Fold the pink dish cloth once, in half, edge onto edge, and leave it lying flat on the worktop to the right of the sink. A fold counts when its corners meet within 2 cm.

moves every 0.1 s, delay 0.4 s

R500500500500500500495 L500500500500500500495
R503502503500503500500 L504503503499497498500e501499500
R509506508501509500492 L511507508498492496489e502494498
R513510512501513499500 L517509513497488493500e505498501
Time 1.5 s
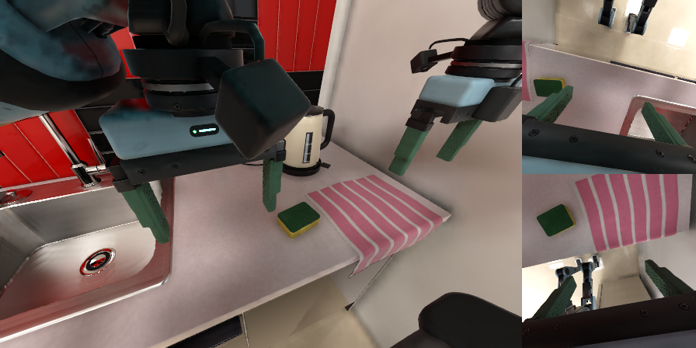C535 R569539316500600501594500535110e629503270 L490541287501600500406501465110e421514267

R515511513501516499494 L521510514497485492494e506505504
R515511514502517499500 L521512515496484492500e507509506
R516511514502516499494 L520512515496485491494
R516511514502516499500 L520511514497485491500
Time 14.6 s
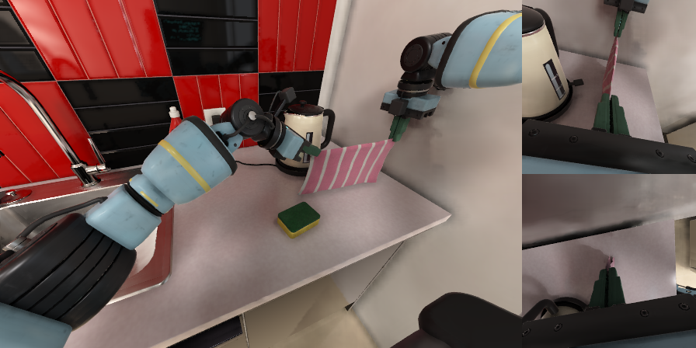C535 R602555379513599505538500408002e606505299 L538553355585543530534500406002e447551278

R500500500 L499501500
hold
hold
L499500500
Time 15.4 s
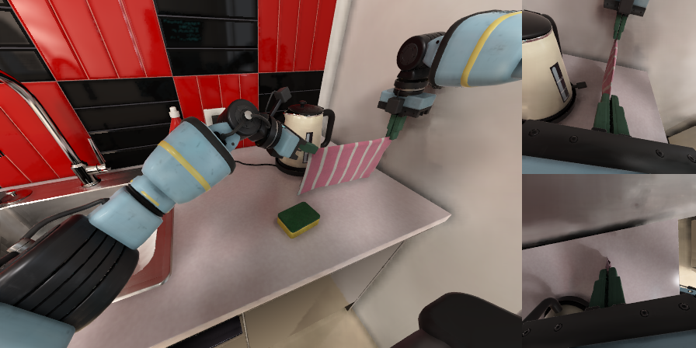C535 R602555379513599505538500408002e605505300 L537553355585543531534500406002e447551278

hold
hold
hold
hold
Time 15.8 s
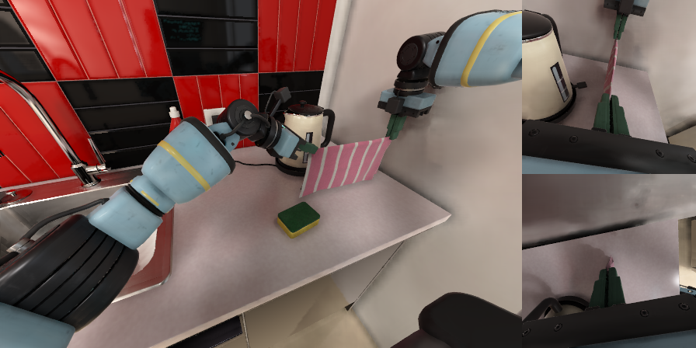C535 R602555379512599505538500408002e605505300 L537553355585543531534500406002e447551278

hold
hold
hold
hold
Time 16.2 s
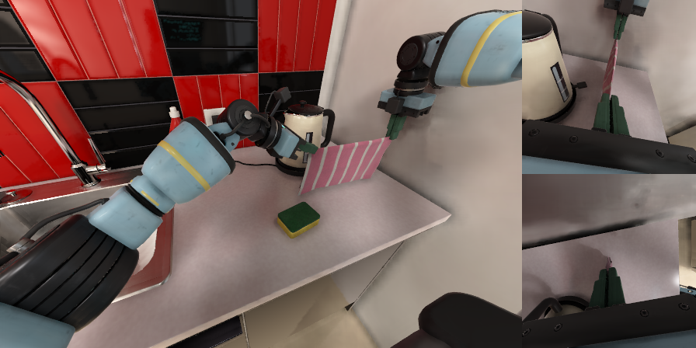C535 R602555379513599505538500408002e605505300 L537553355585543531534500406002e447551278

R505507496500501500500 L504506495499500502500
R509514491 L509514490498500504500
R512520486 L512520485497500507500
R513524481 L512524481496500508500
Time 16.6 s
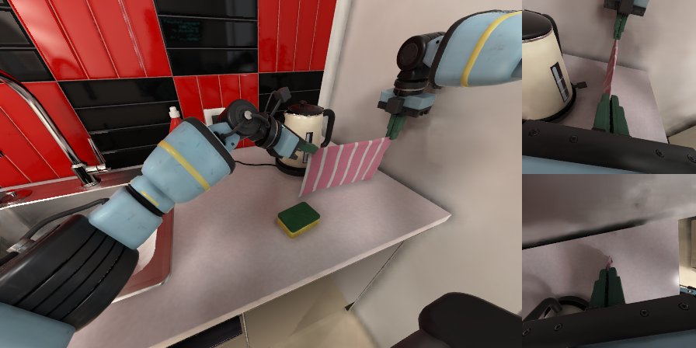C535 R602555379513599505538500408002e605505300 L537553355585543531534500406002e447551278

R513527477 L512528478496500509500
R512528475 L512530475496500510500
R512528475 L512529474497500510500
R511528475 L511528475497500509500
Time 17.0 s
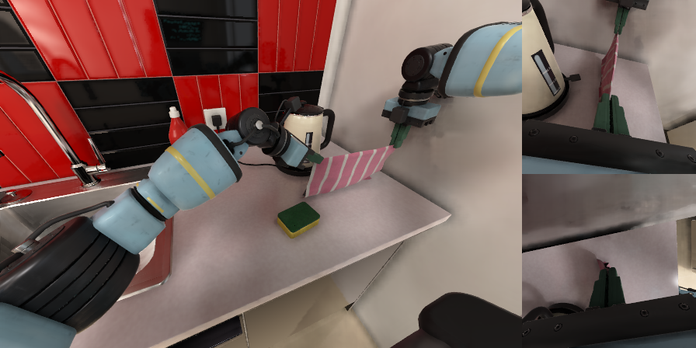C535 R607563373513599505538500407002e614507294 L542561349581551529534500406002e447553278

R510527476e523515480 L511528476497500508500
R510526476 L511527477497501507500
R509523478500500500500 L509524478497501506500
R508520480 L508521479498500505500
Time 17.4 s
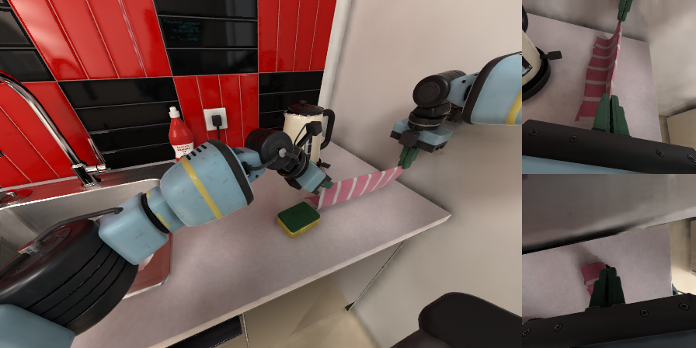C535 R612577361513599505538500407002e626514286 L548575337572564526534500406002e447554278

R507516482 L507517482499500503500
R506513484 L506513484499500502500
R504511486 L504510487
R504509488500500500515 L504509488500500501514
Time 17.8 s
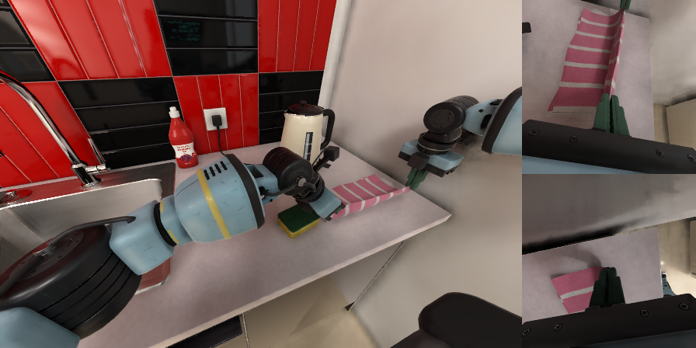C535 R616585353512599505538500407002e635522278 L552584328567570524534500406002e448555277

R504505490500500500513 L503506490500500501513
R503502491500500500521 L504502491500500500521
R503501491 L503501492
R504501491 L503501491
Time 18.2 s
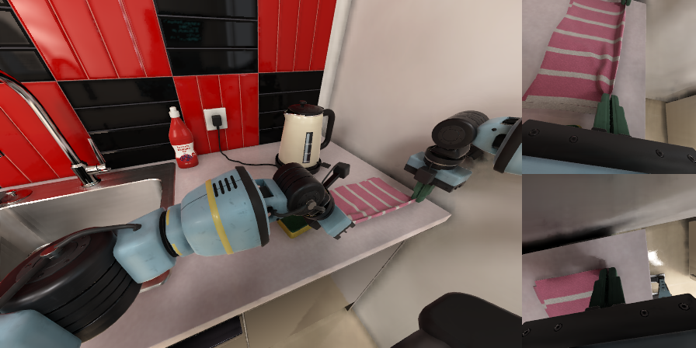C535 R618591346513599505537500407016e639527272 L554590321565572523534500406015e448557277

R504501490 L504501490
R504501488 L505501488
R504501488 L505501488500500499500
R504501489 L504501489
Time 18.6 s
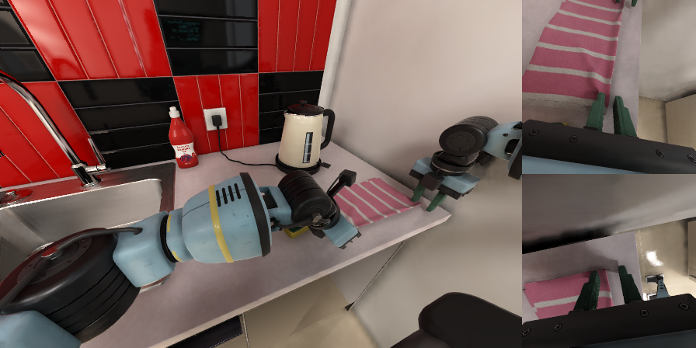C535 R620591343513599506538501407030e640523269 L556590318566572524534500406015e447557277

R503500493 L502501494
hold
L500500500
hold
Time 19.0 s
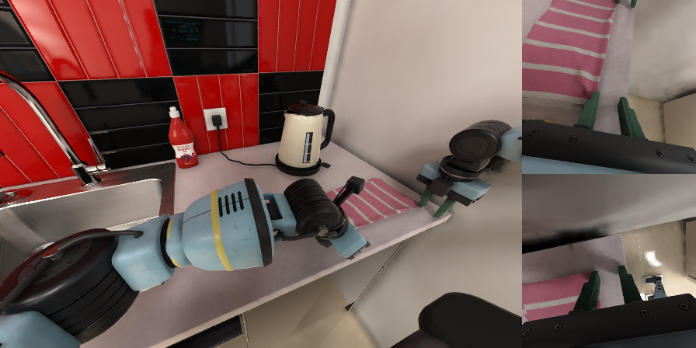C535 R622592337513599506538500407030e640518264 L558590313566571524534500406030e447558277

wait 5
L501499501
hold
hold
hold
R499492498 L498491497
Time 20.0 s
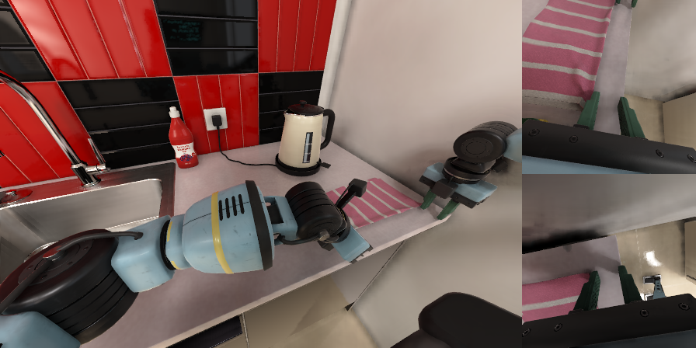C535 R622592337513599506538500407030e640518264 L558590313566571524534500406030e447558277

R499482497500499500504 L496482495500501500505
R498474497 L493474495
R496470499499500500512 L490469497501500499515
R493466504 L486465500
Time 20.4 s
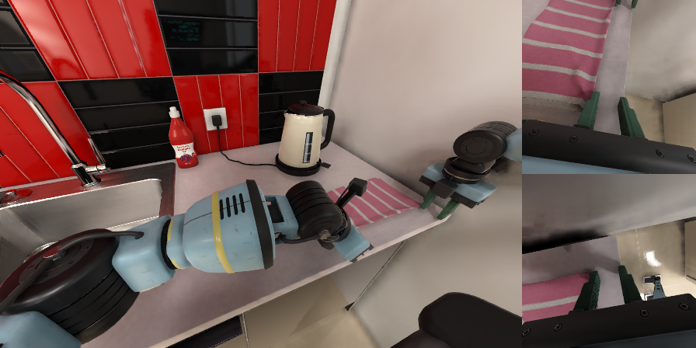C535 R621591336513599505538500407030e640517263 L558589312566571524534500406030e447557277

R490464508500500499509 L481463504500500499510
R487465512 L478465508
R487468515500500500504 L476469511500500500504
R488476515 L480477511
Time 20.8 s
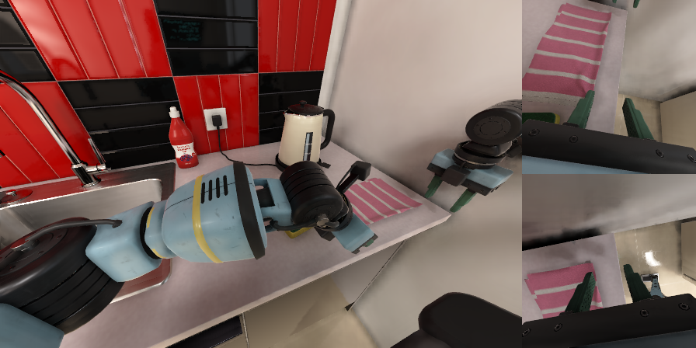C535 R619575337513599505538500408053e638513262 L552574312567570524533500406053e443551278

R491484512 L486485509500500499500
R495493506 L493492505
R499498502
L500500500
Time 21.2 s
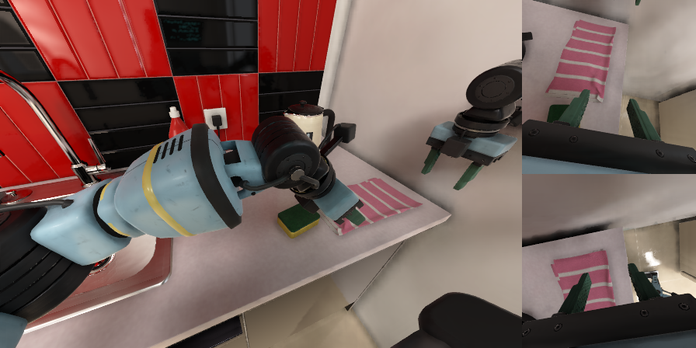C535 R614563343513599505538500408060e635510267 L543562316567570524533500406060e436545277

hold
hold
hold
hold
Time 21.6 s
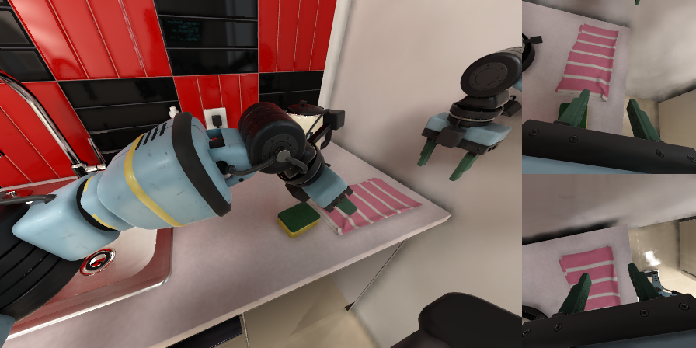C535 R613562344513599505538500408060e633509269 L541560317568569524533500406060e435544277

hold
hold
hold
hold
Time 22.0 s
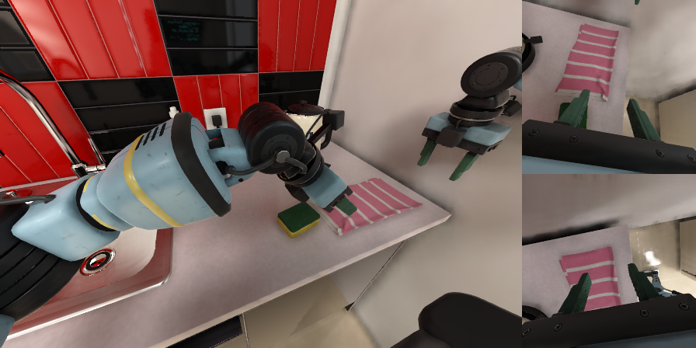C535 R613562344513599505538500408060e633509269 L541560317568569524533500406060e435544277

hold
hold
hold
hold
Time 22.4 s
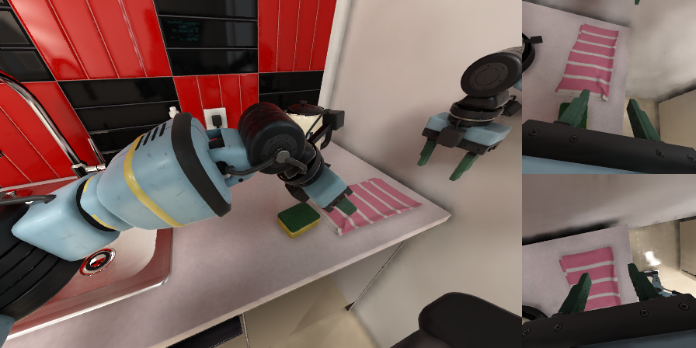C535 R613562344513599505538500408060e633509269 L541560317568569524533500406060e435544277

done
